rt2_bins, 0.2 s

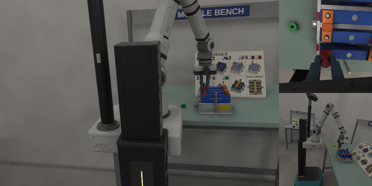R 391 -240 138, 0 0 -100, 14 -99 0, 19. Base. Camera -898 -154 532, 93 20 -31, 19 -98 -6

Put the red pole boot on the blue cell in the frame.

0 128 128 124 128 128 128 255 128 128 128
